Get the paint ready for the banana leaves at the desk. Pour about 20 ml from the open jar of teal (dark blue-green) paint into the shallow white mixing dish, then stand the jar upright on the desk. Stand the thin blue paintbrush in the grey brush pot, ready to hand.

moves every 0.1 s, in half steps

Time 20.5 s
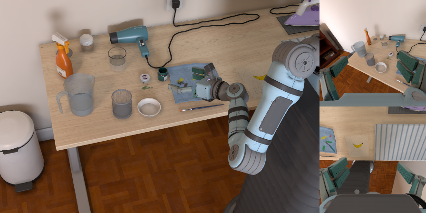C550 R657757613500600500596500528120e673719559 L525778516427534560567519571120e566756421

L500500500500500500478
L500500510499500497500
L499500523498498496460
L497502544497496493467
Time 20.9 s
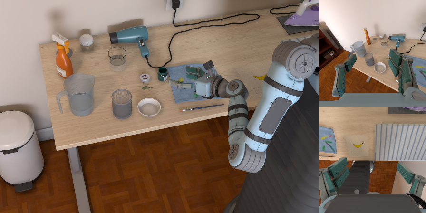C550 R657757613500600500596500528120e673718559 L524778519427536558567519572075e567759424

L496504570496496488485
L495504591495496482500
L498504598496496481500
L499504601496496481500
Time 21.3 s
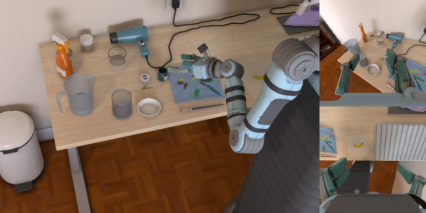C550 R657757613500600500596500528120e673719559 L523779538429546554565513574070e571769446

L497504603495496479500
L497502600495496479500
L497502600496496481500
L498502598496498481500
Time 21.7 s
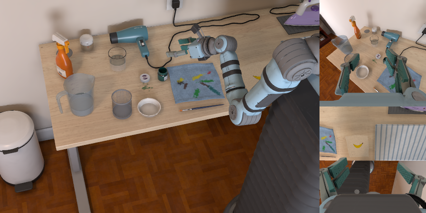C550 R657757613500600500596500528120e673719559 L522781560434557549564507577070e574770474

L498502598496498481500
L496502597496496481500
L498502595495496482500
L499502575497498486500
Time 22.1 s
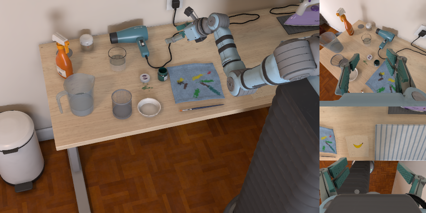C550 R657757613500600500596500528120e673719559 L521781580441567544561502579070e573761497

L499500550500498490500
L501498527500500493500
hold
hold
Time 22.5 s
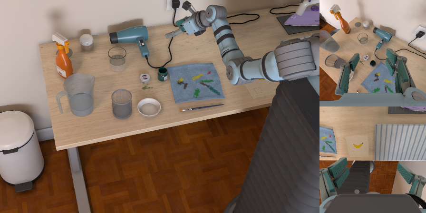C550 R657757613500600500596500528120e673719559 L521781585443570544561500579070e572755505

L498500499
hold
hold
R500502500 L500502500
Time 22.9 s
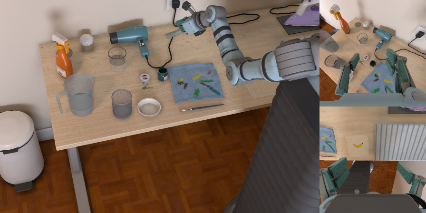C550 R657757613500600500596500528120e673718559 L521782586443570544561500579070e572755505

R500510500e500512500 L501510498e501512498
R501522498e500524500 L499522497e500524500
R501534498e500536500 L501534498e500538500
R500540500e500542500 L499540502e500542500
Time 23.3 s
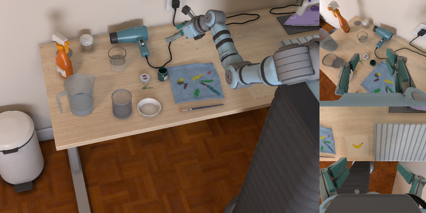C550 R657763613500600500596500528120e674723558 L521787585443570544561500579070e572759504

R500550500e500548500 L499552502e500546500
R500552500e500550500 L500554500e501546498
R500546500e500544500 L501546498e501544498
R500544500e500542500 L501542498e500542500
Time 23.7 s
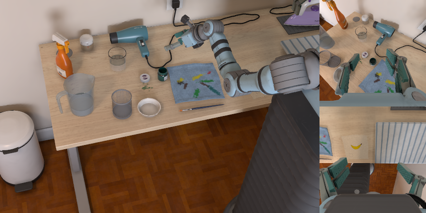C550 R657774613500600500596500528120e674733558 L521798585443570544561500579070e572769504

R500540500e500542500 L500540500e500542500
R501542498e500544500 L500542500e500544500
R500540500e500544500 L500540500e500544500
R500540500e500542500 L500540500e500544500
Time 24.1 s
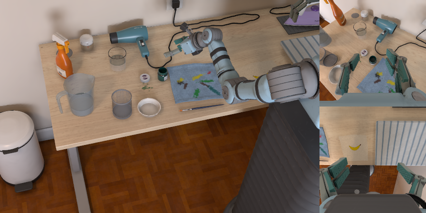C550 R657783613500600500596500528120e674742558 L521807585443570544561500579070e572778504

R500542500e500542500 L500542500e500544500
R500544500e500546500 L500544500e500544500
R500546500e500546500 L500546500e500544500
R501544498e500546500 L501544498e500544500
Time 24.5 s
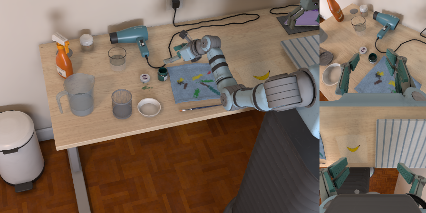C550 R657792613500600500596500528120e674751558 L520817585443570544561500579070e572787504

R501542498e500544500 L501542498e500544500
R500540500e500542500 L500540500e500542500
R500542500e500542500 L500542500e500542500
R500542500e500542500 L500542500e500542500
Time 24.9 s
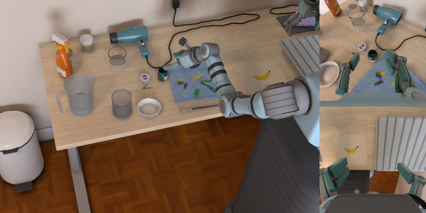C550 R657801613500600500596500528120e674761558 L521826585443570544561500579070e572797504

R500540500e500540500 L500540500e500542500
R500532500e499536502 L500532500e499540502
R500522500e499528502 L500522500e499532502
hold
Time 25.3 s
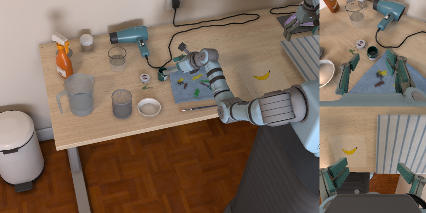C550 R657807613500600500596500528120e674768559 L521832586443570544561500579070e572805504

hold
R499500497
hold
L501502498
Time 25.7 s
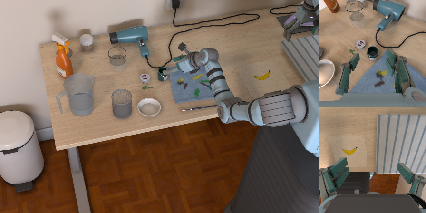C550 R657807613500600500596500528120e673769559 L521831585443570544561500579070e572805505

hold
L496508502
L492516504
L486530510
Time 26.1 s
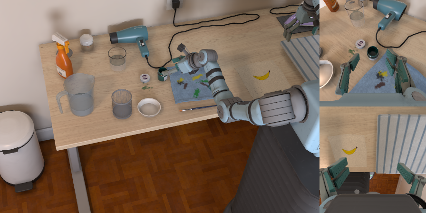C550 R657807613500600500596500528120e673769559 L519834586443570544561500579070e571805505

L481542516
L478550519
L478550519
L480544515
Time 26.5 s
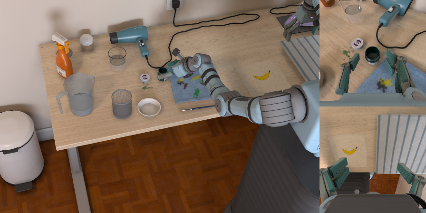C550 R657807613500600500596500528120e673769559 L515844590443570543561501579070e569801509

L482532512
L487522508
L492514504
L498508503
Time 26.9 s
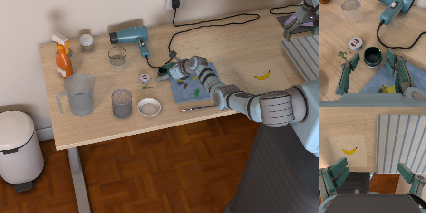C550 R657807613500600500596500528120e673769559 L512848592443569544561500579070e567796512

hold
hold
L500500500500500500464
hold
